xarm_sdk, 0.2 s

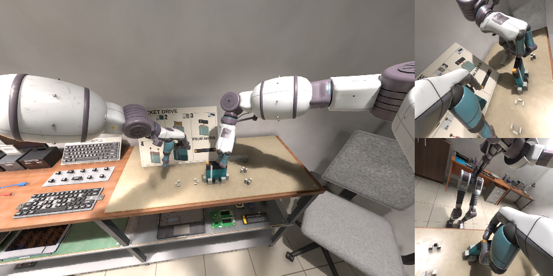R 588 -207 132, 0 -1 -100, -77 64 0, 0, tips 22 44 133, 27 71 135, 9 56 79. L 676 -10 145, 0 0 -100, -60 80 0, 85, tips 21 14 152, 22 -129 153, 9 -54 93. Camera 204 -23 587, 77 -21 -61, -26 -97 0
right.set_servo_cartesian([588.1, -207.0, 132.5, -179.9, -0.4, -129.5])
right.set_gripper_position(0)
right.move_thumb(22.0, 44.1, 132.6)
right.move_index(27.1, 70.6, 135.1)
right.move_middle(9.0, 56.3, 78.8)
left.set_servo_cartesian([675.6, -9.7, 144.6, 180.0, -0.1, -143.2])
left.set_gripper_position(606)
left.move_thumb(21.3, 13.8, 151.8)
left.move_index(21.6, -128.8, 153.0)
left.move_middle(8.8, -54.3, 92.7)

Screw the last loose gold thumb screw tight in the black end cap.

right.set_servo_cartesian([588.0, -206.8, 132.5, -179.9, -0.5, -129.6])
right.set_gripper_position(12)
right.move_thumb(21.8, 42.2, 132.8)
right.move_index(27.0, 72.4, 134.8)
right.move_middle(9.1, 56.4, 78.8)
left.set_servo_cartesian([675.6, -9.6, 144.5, 180.0, -0.1, -143.2])
left.set_gripper_position(603)
left.move_thumb(21.4, 13.8, 151.9)
left.move_index(21.5, -129.1, 153.0)
left.move_middle(8.8, -54.2, 92.6)
